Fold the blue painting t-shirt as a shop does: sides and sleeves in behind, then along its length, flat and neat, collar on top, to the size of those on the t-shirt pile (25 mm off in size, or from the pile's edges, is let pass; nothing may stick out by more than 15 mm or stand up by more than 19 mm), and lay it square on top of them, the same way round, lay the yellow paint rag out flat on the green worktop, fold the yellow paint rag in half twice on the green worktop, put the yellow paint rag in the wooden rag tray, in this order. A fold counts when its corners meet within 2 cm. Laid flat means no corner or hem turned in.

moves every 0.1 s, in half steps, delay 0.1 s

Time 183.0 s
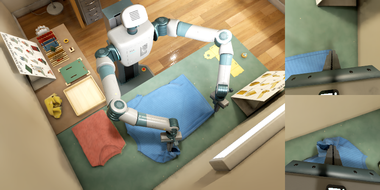C569 R547840281503589455400500494003e464753325 L644852353519594472552466422003e636762454

R458504555489500500500 L484496521481500488500
R460504551489500500500e483482502 L484498521481500488500
R461506550492500500500 L482498519483500491500
R463510548 L482498522489502494500
R464516547 L484502523e505500517
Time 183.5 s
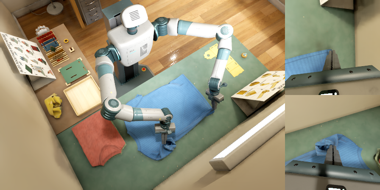C569 R539841292503585448400500494003e458749325 L640852357526588460549452427003e639762463

R466518545500502500500 L482506525
R466518543 L482508525
R464518544 L482508525
R464520544e492502497 L482510525
R464522544 L481510523
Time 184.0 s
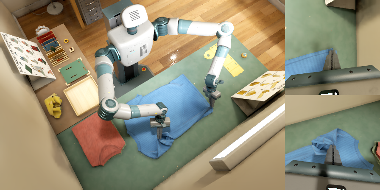C569 R532845302503585447400500494003e455749324 L637853362527587458548450428003e640762467

R466524543 L481510523
R467526541 L482510522499498499500
R470526539 L484510521
R472526537 L485510519
R475524532 L488508517
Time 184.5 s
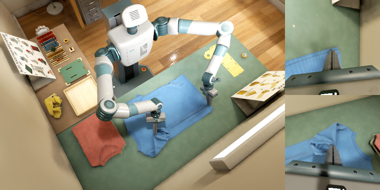C569 R525851310503585447400500494003e453751323 L634856367528586458548450428003e641764469

R478520526e496526493 L491506514
R484512518e492528491 L493504510
R490508512e492530491
L496500504
R497500503
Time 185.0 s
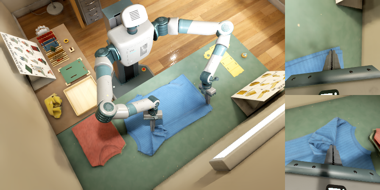C569 R522855315503585447400500495003e451756322 L632858369528586458548450428003e641765470

hold
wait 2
R498502510 L497498503
R498504515 L494500505
R498506521 L493502507
R499508523 L494502508
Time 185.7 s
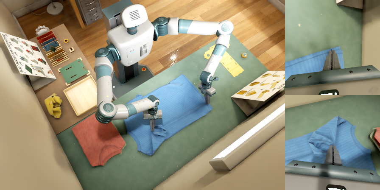C569 R522855316503585447400500495003e452756322 L632858369528586458548450428003e641765471

R499508523 L494502508
R501508521 L496500507
R501508521 L496500507
R499508520 L494500505
R498504515 L494500505
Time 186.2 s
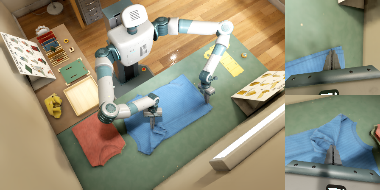C569 R522857321503585447400500495003e455758322 L631859371528586458548450428003e642766471

hold
hold
R499500501
hold
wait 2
R497496500500500500514 L499496501500500500514
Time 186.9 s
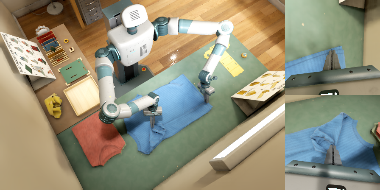C569 R522858322503585447400500495003e456758322 L631859371528586458548450428003e642766472

R499494501500500500519 L497492503500500500520
R497492503 L496488504
R497488506500500500503 L493486507
R494482511 L491482511e498486504
R492476515500500500503 L489478518500500500505
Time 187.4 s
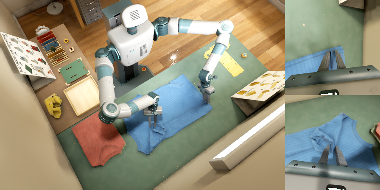C569 R522856323503585447400500495025e456757322 L630857372528586458548450428023e642765473

R489470521 L488474522
R489466524 L488472522
R489464521 L485470522
R491460514501498501505 L485466522503500500505
R493456504508490503500e470466506 L481460523510500505500
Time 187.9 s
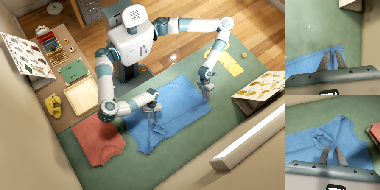C569 R520849327503585448400500494033e454753323 L628851377527587458548450428033e642761477

R497450494520482506503 L477454522517500509503
R501446483527476508500 L474446522521500513500
R502444476531472510500 L471442522523500516500
R502442473531472510500 L471440522525500518500e484452485
R505440473529472508505 L474440522525500518505
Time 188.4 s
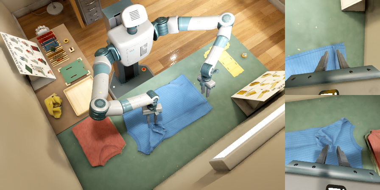C569 R520838324505593464403496477036e441746324 L623841381519594471552465422036e640752477

R507440475529472508500 L474440522525500515500
R507442475528472509503 L475442523525500515503
R505440473529472511500e493494501 L474442522525500515500
R504442472529470511500 L472440523525500518500
R501440472531470510500 L472440523525500518500
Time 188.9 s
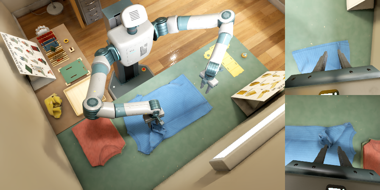C569 R522826317503599487410497457044e436744325 L618828386507599489555487418044e636745474

R501444475527472508500 L475442523523500516500
R499458484518482505500 L482458516
R499478493508490503505 L491478508510502505505
L496492504
R499498501 L499496501500500500497
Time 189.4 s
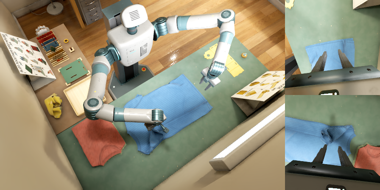C569 R522818314500600500417500445049e438745324 L614821389500600500555500416049e635742471

R499498501500500500497 L499498501
hold
L499498501500500500500
hold
hold
R507512502500486500500
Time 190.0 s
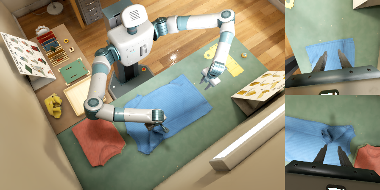C569 R522818314500600500417500445046e438745324 L614820389500600500555500417046e635742471

R515526502500472500500
R523538501500460500500e529524493
R523540501500456500500
R523538501500456500500
R523538504499456499503
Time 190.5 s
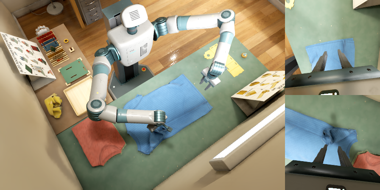C569 R526825314499600500431500427046e443749323 L614821389500600500555500417046e635742471

R524538502499456499500
R523538501500456500497
R524540499500456500500
R523540501500456500500e530528497
R523540501499456499500 Le497496494
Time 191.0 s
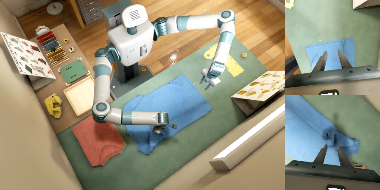C569 R531833314499600500459500409044e448755322 L614820389500600500555500417046e635742471

R521540502499458499500
R523540504501458499500
R523540504501456499503
R523538501500456500500 L499500501
R523536501499456499495
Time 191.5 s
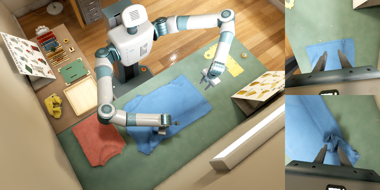C569 R537843314499600501494501400047e454761321 L614820389500600500555500417046e634741471

R524536502499456499500
R523538504499458499500
R515538502500472500500
R507538502500486500500e517522501
R501538501
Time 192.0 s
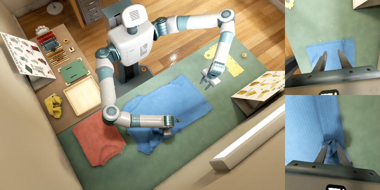C569 R541851314499600500519501402042e458767321 L614821389500600500555500417046e634741471

R499536501
R496536501
R496534501
R496524501
R499512501
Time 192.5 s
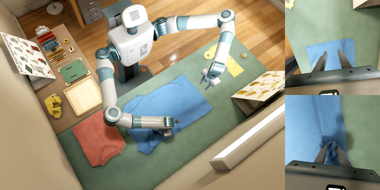C569 R541859314499600500520501402042e459771320 L614821389500600500555500417046e634741471

hold
R499500501500500500490
R499498501
hold
hold
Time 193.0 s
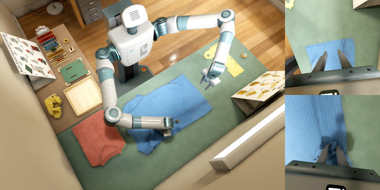C569 R541860314499600500520501402032e459772320 L614821389500600500555500417046e634741471

R499498501499500499493
hold
hold
hold
R497498500500500500490
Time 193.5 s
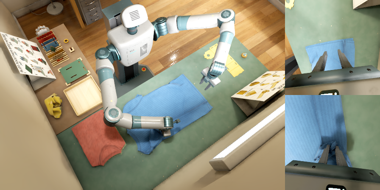C569 R541860314500600500520500402025e459772320 L614821389500600500555500417046e634741471

R497498500500500500490
R499498501500500500494
hold
hold
hold
hold
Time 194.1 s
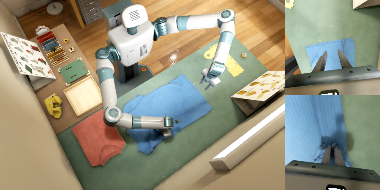C569 R541860314500600500520500402009e459772320 L614821389500600500555500417046e634741471

hold
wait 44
R497498500500500500495
hold
hold
hold
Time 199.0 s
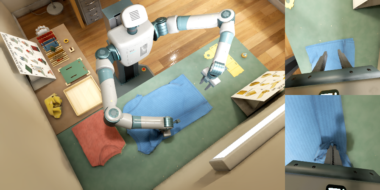C569 R541860314500600500520500402003e459772320 L614821389500600500555500417046e634741471

hold
R497500503500500500490
hold
hold
R499498501
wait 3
R497490506
R497482511
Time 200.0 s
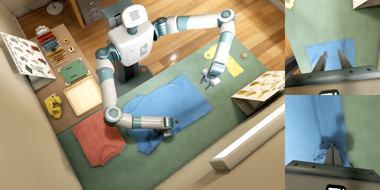C569 R541860314500600500520500402003e459772320 L614821389500600500555500417046e634741471

R497474517
R495472518
R495474518
R494480522e499484501
R492486527
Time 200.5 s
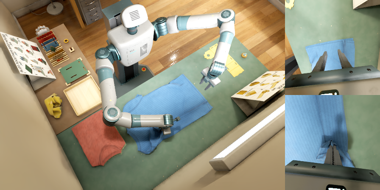C569 R541855317500600500520500402003e458768320 L614821389500600500555500417046e634741471

R492490532
R490496536
R490498539
R489500541
R490500542
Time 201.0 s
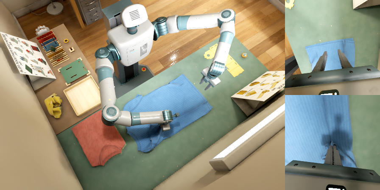C569 R539854324500600500520500402003e456766320 L614821389500600500555500417046e635741471

R489500543
R489500543
R490500531
hold
hold
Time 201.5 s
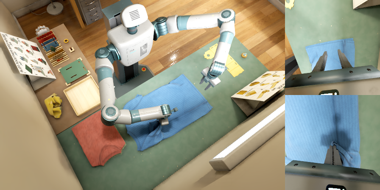C569 R538854332500600500520500402003e456766320 L614821389500600500555500417046e635741471

hold
hold
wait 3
R490502504
R483506505e492500500
R477508508
